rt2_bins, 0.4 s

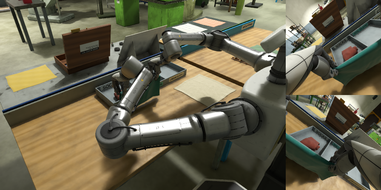R 636 63 156, 5 0 -100, 100 0 5, 1, tips 16 35 134, 24 51 135, 8 52 136, -11 51 131. L 639 288 155, 5 0 -100, -100 1 -5, 0, tips 16 -37 135, 24 -52 135, 7 -53 135, -12 -52 132. Base. Camera -108 777 755, 62 -53 -58, -65 -76 -1

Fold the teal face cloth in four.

0 137 128 125 128 128 128 254 128 128 128 128 128 128 128 128 128 128 128 128 137 128 124 128 128 128 255 128 128 128 128 128 128 128 128 128 128 128 128 128 128 128
